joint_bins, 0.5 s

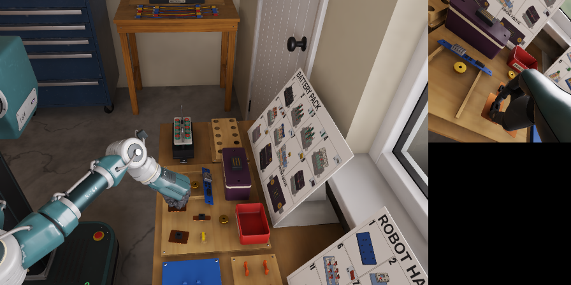R joints 62 61 -72 122 42 -73 65, 510 -179 51, 0 1 -100, 100 -2 -1, 5, tips 15 34 125, 16 62 126, 7 45 64, -10 42 58, -22 42 52. Torso joints 597. Camera 563 -749 758, 6 75 -65, 100 -6 2

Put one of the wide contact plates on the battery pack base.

149 113 140 134 148 95 129 0 128 128 128 128 128 128 128 128 128 128 128 128 128 128 128 128
